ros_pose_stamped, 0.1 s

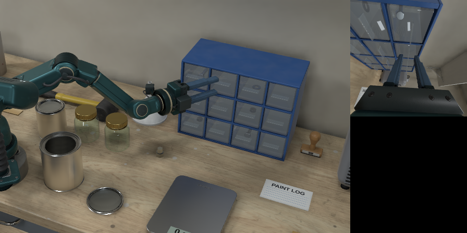R 574 -92 1091, 98 18 0, 0 -1 100, 30. Camera 2 -1109 1782, 34 75 -57, 92 -39 4
pose: {position: {x: 0.5745, y: -0.0922, z: 1.0909}, orientation: {x: 0.456, y: 0.541, z: 0.543, w: 0.452}}
gripper: {position: 0.0300}

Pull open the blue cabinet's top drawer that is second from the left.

pose: {position: {x: 0.5929, y: -0.0909, z: 1.0909}, orientation: {x: 0.457, y: 0.541, z: 0.542, w: 0.453}}
